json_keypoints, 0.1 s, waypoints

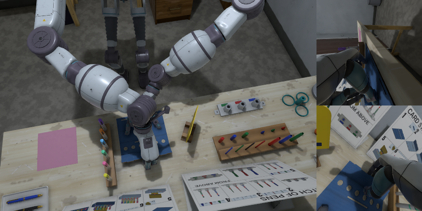R 896 166 38, -7 -15 -99, 97 20 -10, 40, tips 21 27 153, 30 88 154, 6 88 154. L 777 142 13, 81 16 -56, -20 98 -1, 86, tips 19 15 151, 21 -129 153, 8 -55 93. Base. Camera 1138 203 987, -44 1 -90, 1 100 1
{"right": {"points": [904.6, 184.4, 155.8, 866.9, 159.9, 40.6, 925.7, 172.2, 34.5], "thumb": [21.2, 27.3, 152.8], "index": [30.1, 88.0, 154.4], "middle": [5.8, 88.2, 154.5]}, "left": {"points": [680.1, 123.6, 80.2, 767.1, 194.5, 12.3, 787.8, 90.2, 13.2], "thumb": [18.7, 14.7, 151.3], "index": [20.7, -129.5, 152.7], "middle": [8.3, -54.7, 92.6]}, "base": [0.0, 0.0, 0.000]}

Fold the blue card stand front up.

{"right": {"points": [907.2, 184.4, 153.9, 869.4, 159.9, 38.7, 927.7, 172.1, 32.6], "thumb": [21.5, 28.3, 153.1], "index": [30.2, 87.6, 154.6], "middle": [5.8, 87.8, 154.7]}, "left": {"points": [681.4, 124.3, 70.7, 768.0, 193.2, 1.6, 787.8, 92.7, 2.1], "thumb": [32.2, 10.8, 153.2], "index": [26.8, -129.3, 153.6], "middle": [8.2, -54.7, 92.5]}, "base": [0.1, 0.1, 0.000]}
